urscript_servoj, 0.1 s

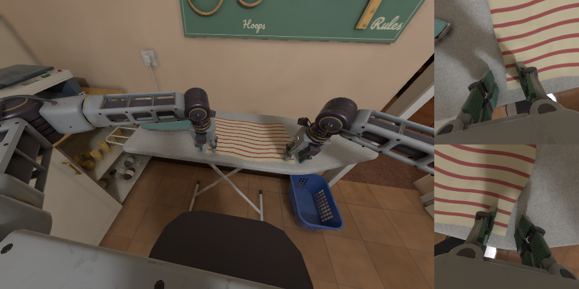R joints 86 64 -86 121 -102 82 -123, 524 -227 904, 25 4 -97, 2 -100 -4, 47. L joints 92 49 -93 120 -102 82 -107, 518 126 904, 25 -4 -97, 1 -100 4, 46. Torso joints 254. Camera 102 13 1344, 69 12 -71, 17 -99 0
servoj([1.5015, 1.1103, -1.5004, 2.1190, -1.7835, 1.4253, -2.1427]) # right
rq_move(149) # right
servoj([1.6112, 0.8539, -1.6191, 2.0869, -1.7890, 1.4245, -1.8692]) # left
rq_move(151) # left
set_torso([0.254])

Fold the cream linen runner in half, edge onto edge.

servoj([1.4981, 1.0998, -1.5012, 2.1162, -1.7842, 1.4220, -2.1342]) # right
rq_move(179) # right
servoj([1.6074, 0.8352, -1.6216, 2.0767, -1.7932, 1.4244, -1.8603]) # left
rq_move(181) # left
